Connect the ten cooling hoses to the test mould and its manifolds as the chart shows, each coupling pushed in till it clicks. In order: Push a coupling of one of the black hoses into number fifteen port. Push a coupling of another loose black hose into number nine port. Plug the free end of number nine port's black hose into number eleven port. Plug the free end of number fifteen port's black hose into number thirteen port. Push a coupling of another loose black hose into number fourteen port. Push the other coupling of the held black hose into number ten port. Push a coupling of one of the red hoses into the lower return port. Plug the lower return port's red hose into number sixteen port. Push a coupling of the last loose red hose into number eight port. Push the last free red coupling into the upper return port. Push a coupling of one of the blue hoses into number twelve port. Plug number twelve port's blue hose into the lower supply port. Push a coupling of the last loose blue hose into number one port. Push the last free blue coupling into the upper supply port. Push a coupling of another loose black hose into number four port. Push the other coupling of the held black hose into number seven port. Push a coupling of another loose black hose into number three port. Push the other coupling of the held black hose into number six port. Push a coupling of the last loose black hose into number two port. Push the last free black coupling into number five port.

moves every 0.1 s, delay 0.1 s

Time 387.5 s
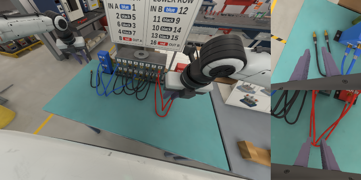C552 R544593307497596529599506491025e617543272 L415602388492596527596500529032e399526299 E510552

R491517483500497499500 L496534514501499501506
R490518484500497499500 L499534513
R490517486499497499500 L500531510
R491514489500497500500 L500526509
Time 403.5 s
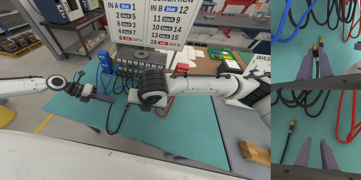C552 R513609306502596528598503482025e585552289 L474619319573568508568429479015e374541268 E510552

R467507510501505501500
R467509512500506500497
R470512513500506500500
R475515513501505501500
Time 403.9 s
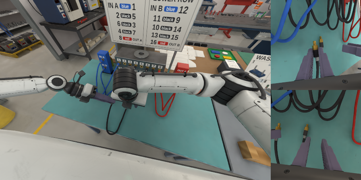C552 R499613311505596528596502473030e570554291 L474619318573568508568429479015e374541268 E510552

R483517512501503501500
R490518510500502501500e491504499
R495514507
R498509503
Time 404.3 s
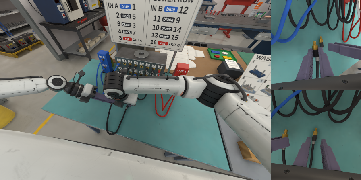C552 R493620315506596528595503469027e564557291 L474619319573568508567429479015e374541268 E510552

hold
hold
R500500501
hold
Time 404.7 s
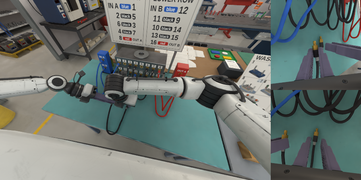C552 R493621316505596528595504470027e564558291 L474619318573568508567429479015e374541268 E510552

R500500500
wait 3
R500502500
R500505501
R500510503501501500500
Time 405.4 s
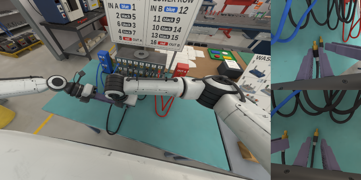C552 R493622316505596528595504470027e564558291 L474619319573568508567429479015e374541268 E510552

R500514504501502500500
R500516503
R500515503500501500500
R500510502
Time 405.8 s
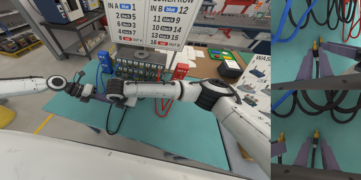C552 R493628317506596528595504468027e563561290 L474619318573568508567429479015e374541268 E510552

R500506501
R500504501
R500503501
R500503501
